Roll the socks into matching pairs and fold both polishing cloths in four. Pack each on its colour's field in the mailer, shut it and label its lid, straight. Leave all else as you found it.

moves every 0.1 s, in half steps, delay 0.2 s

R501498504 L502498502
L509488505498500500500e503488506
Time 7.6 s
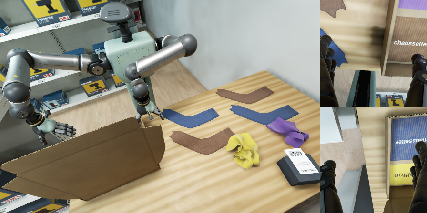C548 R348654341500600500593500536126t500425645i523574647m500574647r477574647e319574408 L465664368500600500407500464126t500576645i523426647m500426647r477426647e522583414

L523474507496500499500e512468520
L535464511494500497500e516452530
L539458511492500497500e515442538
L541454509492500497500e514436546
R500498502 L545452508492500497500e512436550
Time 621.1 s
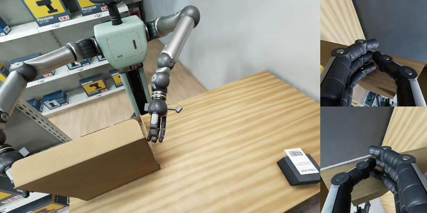C548 R380622275570543443467590527000t500496644i523501644m500508647r477501644e321585396 L482620315486542410494409458000t500506644i523498645m500493647r477499645e528564443

R491498535502498502500 L485500534502500498500
R491500537502498502500 L485502536504502499500
R491502539502500502500 L487504539
R491504541502500502500e477496521 L487506541504500501500e503488508
R491506541501498504500 L485506540
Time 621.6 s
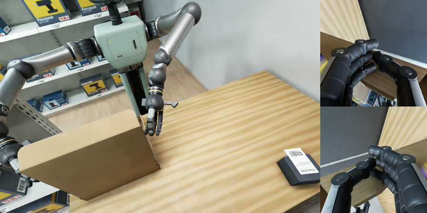C548 R377622283569545444465589528000t500496644i523501644m500508647r477501644e314585402 L478621323486545412493411456000t500506644i523498645m500493647r477499645e529561445

R491508539501498504500 L485506538504500499500r500499501
R491510539504500503500 L485510536
R489510537504500503500 L485510536504500501500
R489510535 L485512536
R489510535502498502500 L488510533502500500500
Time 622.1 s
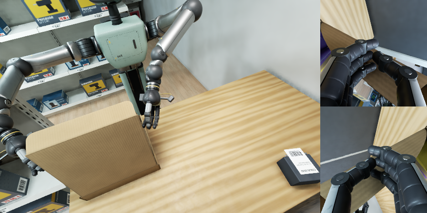C548 R374625294568548445463588530000t500496644i523501644m500508647r477500644e305586410 L474624333487548413493412452000t500506644i523498645m500493647r477499645e531558448

R490510531502500502500 L490510529502500498500
R492508527502500502500 L490510527
R495504520 L495506520502500500500
R499500510 L501502510
hold
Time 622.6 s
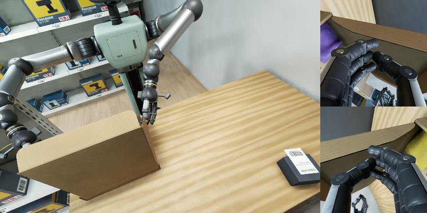C548 R371628301568550446461587531000t500496644i523501644m500508647r477500644e301588415 L471627340487550414492413451000t500506644i523498645m500493647r477499645e532558449

hold
hold
hold
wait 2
R500482514501504504500t500507497i500501500m500493497r500501500 L509500509
R499466526505506507500t500502499i500503501m500495498r500503501 L514502516e507496509
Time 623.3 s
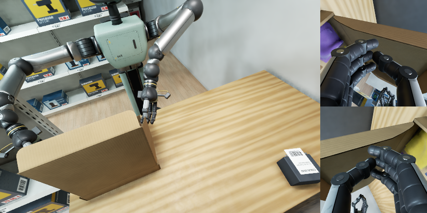C548 R371628301568550446461587532000t500496644i523501644m500508647r477500644e301588415 L471627340487550414493414450000t500506644i523498645m500493647r477499645e532558449

R502456534505508507500t500494501i500509502m500501499r500509502 L517502522502500500500
R501458536505508507500t500495501i500506502m500498499r500506502 L515502524
R504456533507510507500t500493501i500508502m500502500r500508502 L513508526
R511452528509510507500t500497501i500502501m500500499r500503501 L509510523
R515450522509512509500t500495500i500505500m500504500r500505500 L503512523502502498500
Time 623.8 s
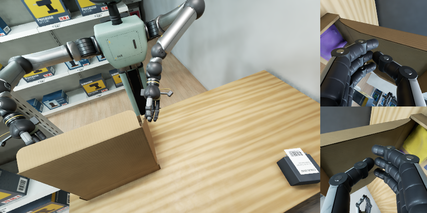C548 R371619308561556444459583538000t500492645i523507646m500509647r477507646e298588419 L475629345487551415493414450000t500506644i523498645m500493647r477499645e535557452

R522448517509512509500t500499500i500501500m500501500r500501500 L501512524
R528442514509512509500t500496500i500504500m500504500r500504500e527452475 L499512524502500500500
R535438513511514509500t500498500i500501500m500501500r500501500e536440472 L497514522
R539432511511516508500t500495500i500505500m500504500r500505500 L495512522502500500500
R543430510511516508500t500499500i500501500m500501500r500501500 L497510520
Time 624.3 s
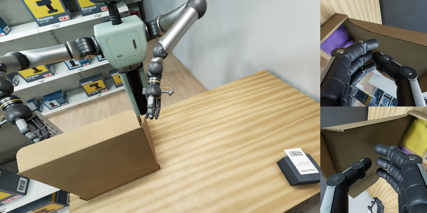C548 R376604312548566442458575551008t500487645i523512647m500512646r477512647e303577415 L475633351487552416492415448000t500506644i523498645m500493647r477499645e537558454

R545436510511516509500t500496500i500504500m500504500r500504500 L498504512502500500500
R547446510511516509500t500499500i500501500m500501500r500501500
R551462509511516509500t500495500i500505500m500505500r500505500
R552480505511516509500t500499500i500501500m500501500r500501500
R559492496511514508500t500496500i500504500m500504500r500504500e576448474
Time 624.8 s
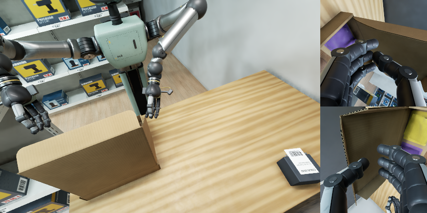C548 R387590314536574443461567563014t500484645i523515647m500515647r477515647e315563408 L474634353487554417492416447000t500506644i523498645m500493647r477499645e538558454

R565498484509512505500t500499500i500501500m500501500r500501500e586446477
R566498472508512503500t500495500i500504500m500505500r500504500e594456474
R563502466507512505500t500499500i500501500m500501500r500501500e601470469
R551506462509512505500t500496500i500504500m500504500r500504500
R542510459510510503500t500493500i500507500m500506500r500507500
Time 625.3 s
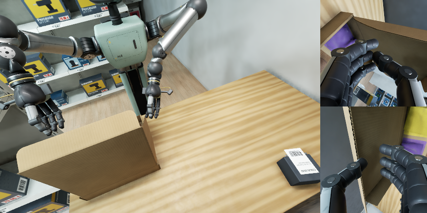C548 R405589308523582447467557575023t500479645i523519647m500520647r477519647e341548400 L474634353487554417492416447000t500506644i523498645m500493647r477499645e537558454

R530520457508506503500t500489500i500510500m500510500r500510500
R521532460505502505500t500487500i500511500m500511500r500511500 L500498502
R514540468506500503500t500487500i500512500m500512500r500512500
R509542479508500503500t500488500i500512500m500512500r500512500
R505542493506500503500t500486500i500512500m500512500r500512500
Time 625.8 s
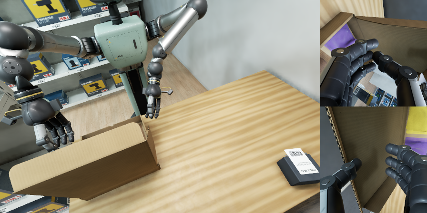C548 R413597296518587454469550581046t500467645i523531647m500531647r477531647e363550393 L474634353487554417492416447000t500506644i523498645m500493647r477499645e537558454

R502542502504500503500t500483499i500512500m500512500r500512500
R499542508t500480498i500512500m500512500r500512500
R497536510502500500500t500483499i500512500m500512500r500512500
R497522510i500511500m500511500r500511500
Rt500496501
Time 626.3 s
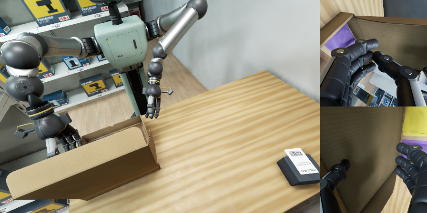C548 R413608296517589457468546583085t500446644i523549647m500548647r477549647e363554390 L474634353487554417492416447000t500506644i523498645m500493647r477499645e537558454

R501498504t500500501
hold
hold
Rt500501500
R496498512
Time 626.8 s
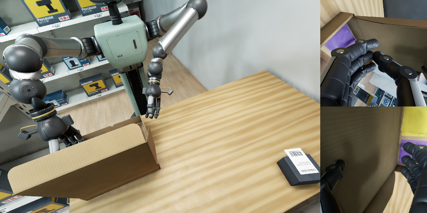C548 R413609296517589458468546583095t500442645i523556647m500555647r477556647e362555390 L474634353487554417492416447000t500506644i523498645m500493647r477499645e537558454

R490498527
R485498540
R482498548
R481496552
R481496556498500500500
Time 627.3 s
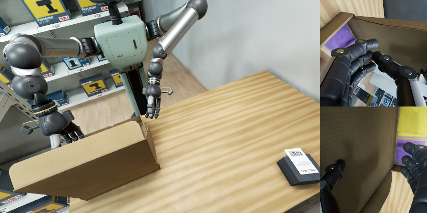C548 R411609302516589457468546583095t500443645i523556647m500555647r477556647e356554391 L474634353487554417492416447000t500506644i523498645m500493647r477499645e537558454

R481490554494500497500
R481482550492500497500e447496523
R484476546492500497500
R486476543494500497500
R490484531496500497500e478492517
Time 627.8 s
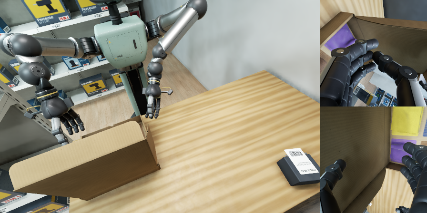C548 R405606316518586452469551580095t500443645i523556647m500555647r477556647e337553398 L474634353487554417492416447000t500506644i523498645m500493647r477499645e538558454

hold
R501496504
hold
hold
hold
